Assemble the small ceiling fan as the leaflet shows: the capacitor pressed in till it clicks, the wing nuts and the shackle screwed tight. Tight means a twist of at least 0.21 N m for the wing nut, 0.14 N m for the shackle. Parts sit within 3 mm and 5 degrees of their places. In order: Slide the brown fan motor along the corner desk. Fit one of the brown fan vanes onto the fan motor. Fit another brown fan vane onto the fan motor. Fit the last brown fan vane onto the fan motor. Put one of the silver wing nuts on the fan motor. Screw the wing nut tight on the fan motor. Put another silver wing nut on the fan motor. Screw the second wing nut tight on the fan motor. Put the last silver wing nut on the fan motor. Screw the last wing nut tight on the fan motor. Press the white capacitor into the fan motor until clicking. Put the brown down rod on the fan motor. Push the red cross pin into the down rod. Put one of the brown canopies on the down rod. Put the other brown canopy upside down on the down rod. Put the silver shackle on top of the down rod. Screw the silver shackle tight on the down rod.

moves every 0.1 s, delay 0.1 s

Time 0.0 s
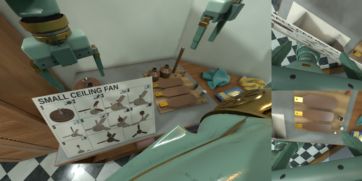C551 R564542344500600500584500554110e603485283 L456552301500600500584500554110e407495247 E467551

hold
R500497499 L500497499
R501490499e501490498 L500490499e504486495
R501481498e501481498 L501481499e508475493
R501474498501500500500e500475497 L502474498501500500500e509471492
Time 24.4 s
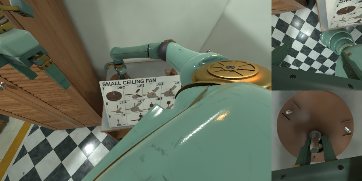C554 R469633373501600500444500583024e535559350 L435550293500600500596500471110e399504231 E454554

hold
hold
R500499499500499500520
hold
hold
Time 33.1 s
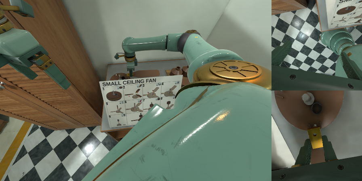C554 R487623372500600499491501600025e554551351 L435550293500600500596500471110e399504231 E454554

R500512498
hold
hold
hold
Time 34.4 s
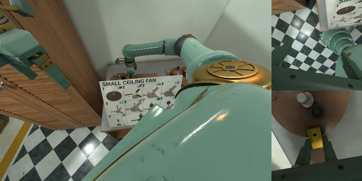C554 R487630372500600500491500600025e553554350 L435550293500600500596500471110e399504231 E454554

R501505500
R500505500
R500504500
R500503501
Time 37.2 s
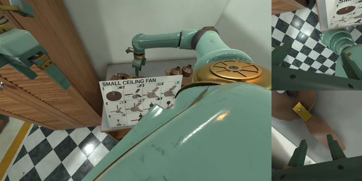C554 R505616372500600500547500588046e572545346 L435550293500600500596500471110e398504231 E454554

R532500501499530500500
R532500500499530500500
R531499499500530500500
R531499498500530500500
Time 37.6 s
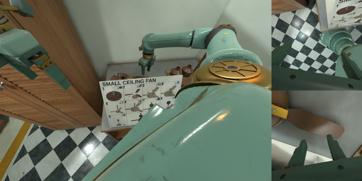C554 R518616373499600500581500558046e582541341 L435550293500600500596500471110e398504231 E454554

R532500498500530499500
R532500499500530500500
R532500500500529500500
R533500499499529500500
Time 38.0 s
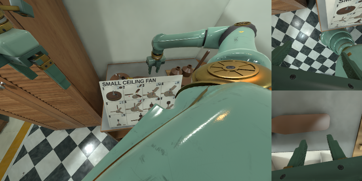C554 R532616372500600500599500517046e591537334 L435550293500600500596500471110e398504231 E454554

R533500498499530500500
R532500498500530500500
R531499499500530500500e515493484
R531498499500530500500e514496484
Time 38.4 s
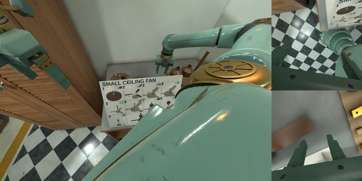C554 R545616372499600500596501473046e597533328 L435550293500600500596500471110e398504231 E454554

R532498499500530500500e513495484
R532500499500529499500e511491485
R532501500500530499500e509492487
R531501500500530500500
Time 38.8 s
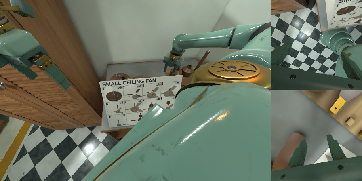C554 R559616372500600500575500434046e602530321 L435550293500600500596500471110e398504231 E454554

R531500500500530500500
R532501500500530500500
R531503500500529500500
R527507499500526500500
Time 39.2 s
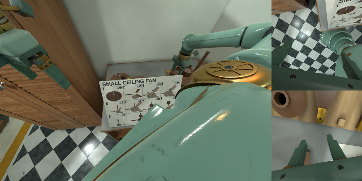C554 R572617373500600500538500408046e605527317 L435550293500600500596500471110e398504231 E454554

R523513499500522500500
R516521499500515500500e499506503
R510527499500508500500e497510507
R505526500
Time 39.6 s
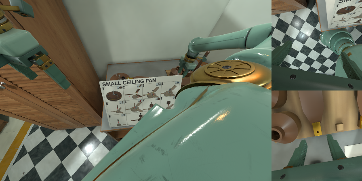C554 R581624372499600499511500401046e605529318 L435550293500600500596500471110e398504231 E454554

R502520500501501499500
R500510499
hold
hold
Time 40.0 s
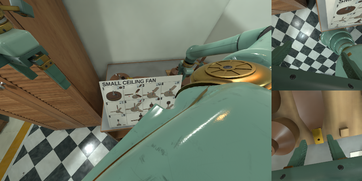C554 R582631372500600500509500400046e603530320 L435550293500600500596500471110e398504231 E454554

R501499500
hold
Re498495502
Re495492506
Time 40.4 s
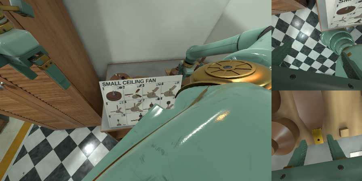C554 R582631372500600500509500400046e603530320 L435550293500600500596500471110e398504231 E454554

Re493490508
Re493489507
Re493490507
Re493491507
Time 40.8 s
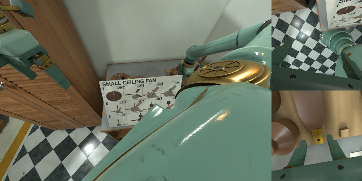C554 R582631372500600500509500400046e600525323 L435550293500600500596500471110e398504231 E454554

Re493492507
Re494492505
hold
hold
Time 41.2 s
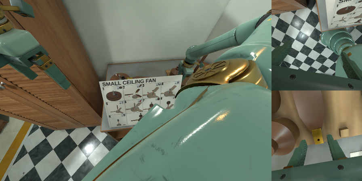C554 R582631372500600500509500400046e598523325 L435550293500600500596500471110e398504231 E454554

R498506500
R498514500
R498521501
R499522501
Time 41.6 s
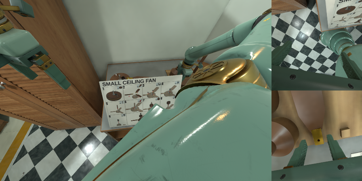C554 R581635372500600500509500400046e597526328 L435550293500600500596500471110e398504231 E454554

R500517500
R501511499500500500500
R501505499
hold
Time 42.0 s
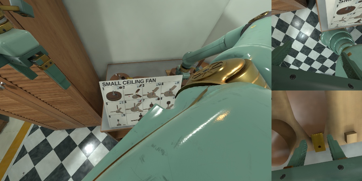C554 R581642373500600500509500400046e595530329 L435550293500600500596500471110e398504231 E454554

hold
hold
R500499500500500500460
R500500500500500500460
R500500500500500500471
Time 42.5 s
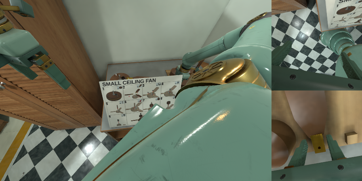C554 R581642373500600500509500400025e595530329 L435550293500600500596500471110e398504231 E454554

hold
R499493499
R499483498
R498469500
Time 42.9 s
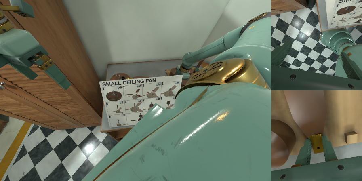C554 R581640372500600500509500400025e596528328 L435550293500600500596500471110e398504231 E454554

R495457504
R487455505500497500500
R476462504500492500500
R464474503499486500500
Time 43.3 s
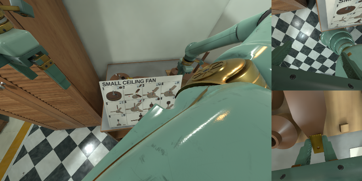C554 R577623374500600501512501401025e598518324 L435550293500600500596500471110e398504231 E454554

R452485501499481500500
R444492499500477500500
R442494497500475500500
R441494496500475501500
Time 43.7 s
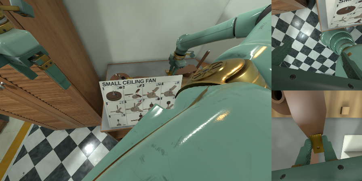C554 R556617374500600500541500409025e595523328 L435550293500600500596500471110e398504231 E454554

R442494498500476501500
R444494499500475500500
R445495499500474500500
R446497500500473500500
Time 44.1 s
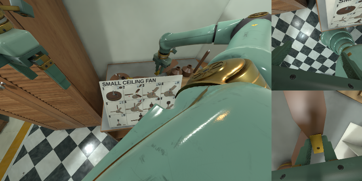C554 R532615373500600500571500430025e588539336 L435550293500600500596500471110e398504231 E454554

R447499502500471500500e467540519
R448500502500470500500
R449499502501470501500
R450499501501470501500
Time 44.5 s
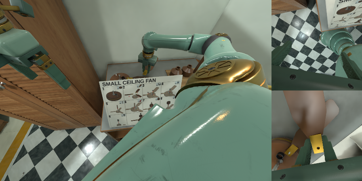C554 R509615373500600499594499467025e573554344 L435550293500600500596500471110e399504231 E454554

R450498501501470500500
R450498502501470500500
R450498503500470500500
R450499506500471500500
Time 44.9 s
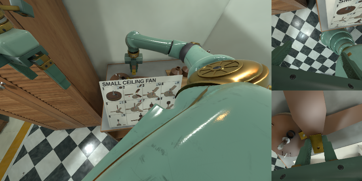C554 R488614374500600499599500511025e552563348 L435550293500600500596500471110e399504231 E454554

R451499510501474500500
R451500516501479501500
R451503523501483501500
R457509524501487501500
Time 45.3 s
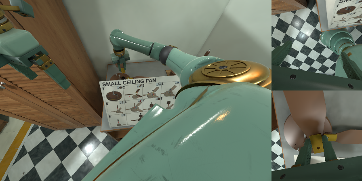C554 R466614380500600498589500546025e527565347 L435550293500600500596500471110e399504231 E454554

R468518521502491501500
R481523515502495501500
R491524508
R497518504502500501500
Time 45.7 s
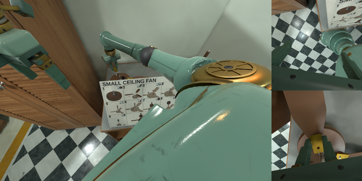C554 R454622387501600498582501557025e510564343 L435550293500600500596500471110e399504231 E454554

hold
R501502501
hold
hold
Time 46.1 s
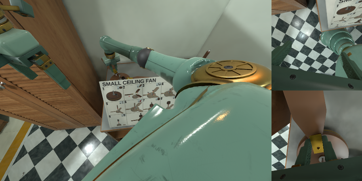C554 R454625388500600500582500557025e510564342 L435550293500600500596500471110e399504231 E454554

R501501500
R501503500
R501505499
R501505499501499500500
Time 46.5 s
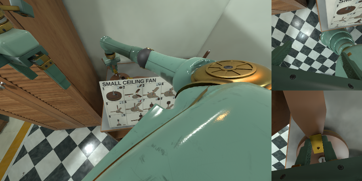C554 R454627388500600500582500557025e510565342 L435550293500600500596500471110e399504231 E454554

R500505500
R500505500
R500505499
R501506499
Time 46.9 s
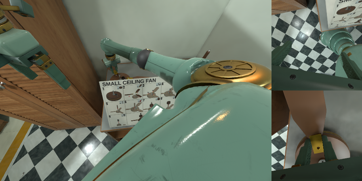C554 R454629388500600500582500558025e509566341 L435550293500600500596500471110e399504231 E454554

R500505500
R500504500
R499503500
R500504499
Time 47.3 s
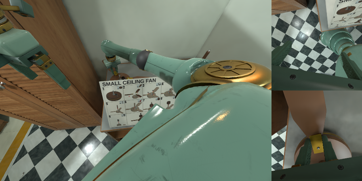C554 R454632388500600500582500558025e508566341 L435550293500600500596500471110e399504231 E454554

R500504500
R501503500
hold
hold
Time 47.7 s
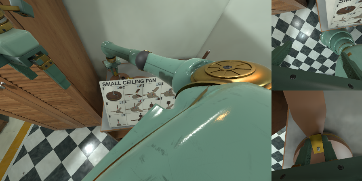C554 R454633388500600500582500558025e508567341 L435550293500600500596500471110e398504231 E454554

R500500500
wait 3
R500499500
hold
hold
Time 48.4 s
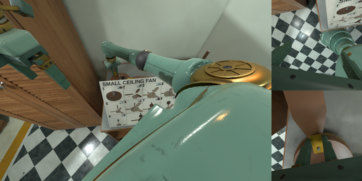C554 R454633388500600500582500558025e508566340 L435550293500600500596500471110e399504231 E454554

hold
R500500500500500500515
hold
R500499499
hold
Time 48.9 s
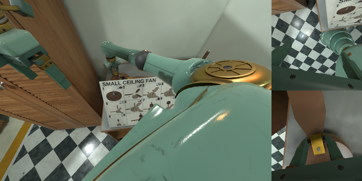C554 R454633388500600500582500558040e507566340 L435550293500600500596500471110e399504231 E454554

R501498500
R501490500
R501479500500500500505
R501468499
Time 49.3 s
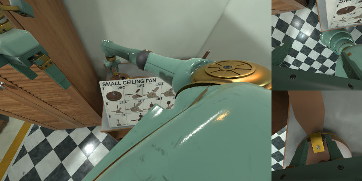C554 R454628388500600500582500558044e509566341 L435550293500600500596500471110e399504231 E454554

R503463499
R514471497500497500500
R529484495500495500500
R543495494499492500500
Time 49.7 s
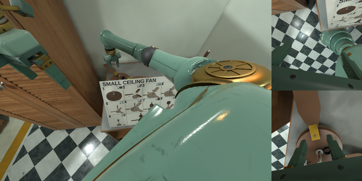C554 R460617387500600501580499561045e520565346 L435550293500600500596500471110e399504231 E454554

R551500493499490500500
R555501492499490500500
R557501491499490500500
R558501490499489499500
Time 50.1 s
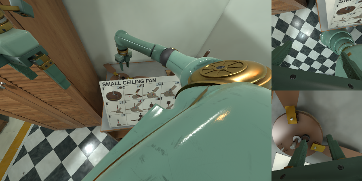C554 R482617384499600501570500571045e545567347 L435550293500600500596500471110e398504231 E454554

R558501490499489499500
R557501490499490500500
R556500490499490500500
R555500491499490499500
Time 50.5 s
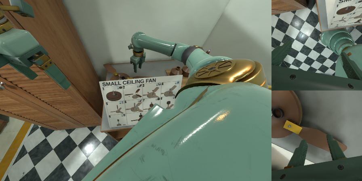C554 R506617380499600501558500581045e569561343 L435550293500600500596500471110e398504231 E454554

R556500492499489499500
R555500491499489500500
R554500489499490500500
R554500490499490500500
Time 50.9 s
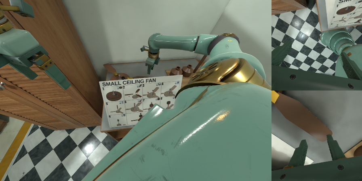C554 R529617376500600500545500589045e587542337 L435550293500600500596500471110e398504231 E454554

R555500492499489500500
R554499493500490500500
R553498493500490500500e510461482
R554498492500490500500
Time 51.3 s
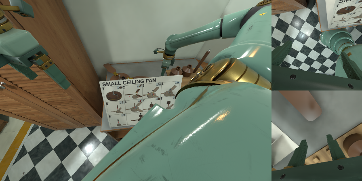C554 R552617373500600500531500595045e593520330 L435550293500600500596500471110e399504231 E454554

R553498490500490500500
R547498483499489499500
R540497475499489499500
R532498465500490500500
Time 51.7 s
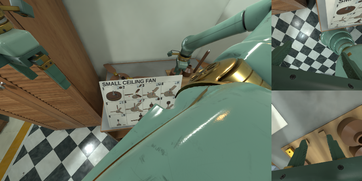C554 R572617366500600500516500599045e596510322 L435550293500600500596500471110e398504231 E454554

R525499457500490500500
R519500451500489499500
R515502449500490499500
R512507452499491500500
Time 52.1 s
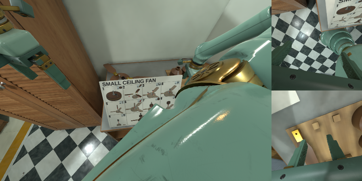C554 R581617347500600501501499600045e598500312 L435550293500600500596500471110e398504231 E454554

R509513458499492500500
R507520470499495500500e504507500
R505525481499497500500e506517506
R503526491
